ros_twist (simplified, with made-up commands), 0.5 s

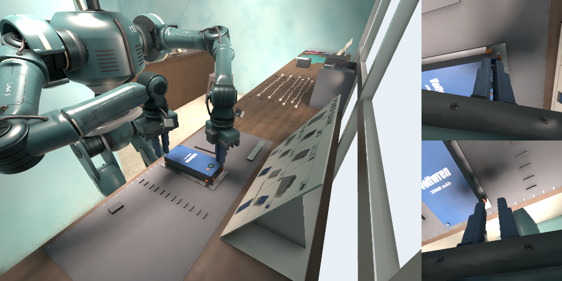R 363 -107 89, 0 0 -100, -21 -98 0, 18. L 518 -9 61, 0 0 -100, 91 -41 0, 6. Base. Camera 754 -465 462, -43 72 -54, 85 52 2

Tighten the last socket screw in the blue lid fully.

right_twist: {linear: {x: 0.105, y: -0.236, z: 0.001}, angular: {x: 0.00, y: 0.00, z: 0.00}}
right_gripper: {position: 0.030}
left_twist: {linear: {x: 0.000, y: 0.000, z: -0.001}, angular: {x: 0.00, y: 0.00, z: -2.22}}
left_gripper: {position: 0.000}
cmd_vel: {linear: {x: 0.000, y: 0.000}, angular: {z: 0.000}}
